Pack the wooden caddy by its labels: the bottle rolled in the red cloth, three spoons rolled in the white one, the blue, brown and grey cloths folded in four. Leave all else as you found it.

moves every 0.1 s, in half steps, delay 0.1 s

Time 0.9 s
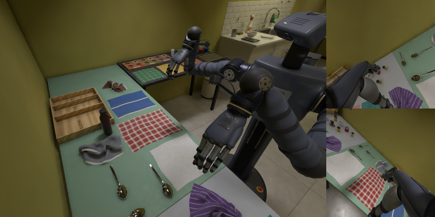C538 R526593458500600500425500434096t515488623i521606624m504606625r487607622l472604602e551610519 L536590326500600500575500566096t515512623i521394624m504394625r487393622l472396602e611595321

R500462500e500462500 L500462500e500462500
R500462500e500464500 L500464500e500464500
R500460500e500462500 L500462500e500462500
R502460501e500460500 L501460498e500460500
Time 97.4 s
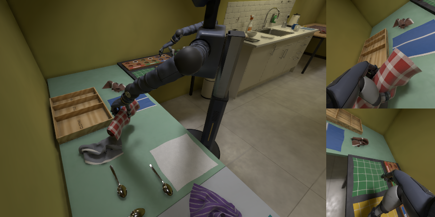C538 R509627621500600501401500511096t515488623i521606624m504607625r487607622l472605602e609562644 L447643427500600500585500447044t519487624i521427625m504428625r487428622l473432609e521546384

L519498494 B509500500
L519498494 B510500500
L516498495 B509500500
L513498496 B508500500
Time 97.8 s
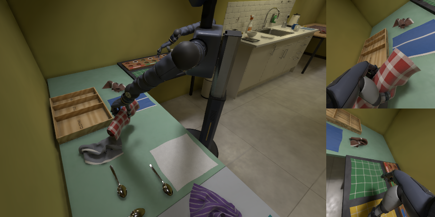C538 R506627622500600501401500511096t515488623i521606624m504607625r487607622l472605602e605562645 L447643427500600500585500447044t519487624i521427625m504428625r487428622l473432609e519543385

L513498496 B507500500
L511498497 B505500500
L510500498 B503500500
B502500500
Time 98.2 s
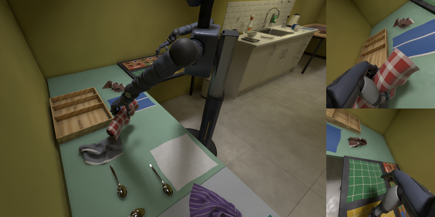C538 R503627623500600501401500511096t515488623i521606624m504607625r487607622l472605602e603562646 L447643427500600500585500447044t519487624i521427625m504428625r487428622l473432609e518541386

L503498499
L503498499 B502500500
L508498497 B503500500
L510498498 B505500500
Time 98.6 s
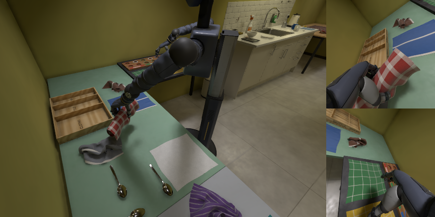C538 R503627623500600501401500511096t515488623i521606624m504607625r487607622l472605602e602562646 L447643427500600500585500447044t519487624i521427625m504428625r487428622l473432609e518541387

L511498497 B506500500
L513498496 B508500500
L519498494 B509500500
L522498493 B511500500
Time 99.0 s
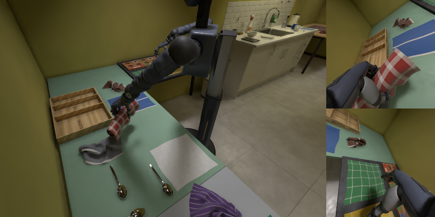C538 R500627624500600501401500511096t515488623i521606624m504607625r487607622l472605602e599562647 L447643427500600500585500447044t519487624i521427625m504428625r487428622l473432609e517539388

L523500494 B512500500
L524500492 B513500500
L525498491 B514500500
L528498490 B515500500
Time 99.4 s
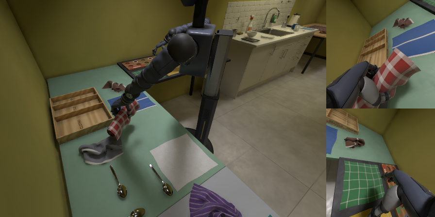C538 R495627626500600501401500511096t515488623i521606624m504607625r487607622l472605602e593562649 L447643427500600500585500447044t519487624i521427625m504428625r487428622l473432609e517538389

L530498491 B515500500
L530498491 B516500500
L531498492 B516500500
L531500489 B516500500
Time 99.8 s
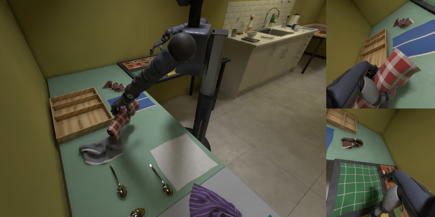C538 R488627628500600501401500511096t515488623i521606624m504607625r487607622l472605602e587562651 L447643427500600500585500447044t519487624i521427625m504428625r487428622l473432609e517538390

L531500489 B516500500
L530498491 B516500500
L530498491 B515500500
L527498492 B514500500
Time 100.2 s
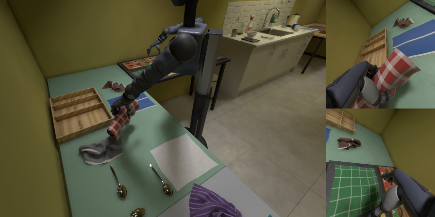C538 R481627631500600501401500511096t515488623i521606624m504607625r487607622l472605602e580562653 L447643427500600500585500447044t519487624i521427625m504428625r487428622l473432609e519539392

L527498492 B513500500
L524498492 B513500500
L523498491 B512500500
L519500494 B510500500
